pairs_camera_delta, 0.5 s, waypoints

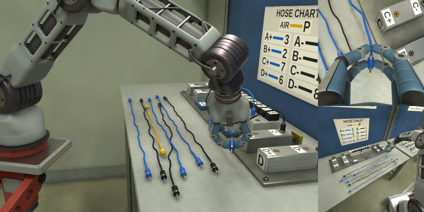R 191 85 747, 23 72 66, 96 -8 -25, 1, tips 18 -7 148, 18 9 147, -18 12 146, -18 -14 146. Base. Camera 402, 0 -95 -32

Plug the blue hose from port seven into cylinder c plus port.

position x=+19 y=-49 z=+13 rotation rx=+33.0 ry=+20.1 rz=-12.2 grip=-1 thumb thumb_x=+0 thumb_y=+14 thumb_z=-6 index index_x=+0 index_y=-20 index_z=-10 middle middle_x=+0 middle_y=-16 middle_z=-8 ring ring_x=+0 ring_y=+16 ring_z=-7
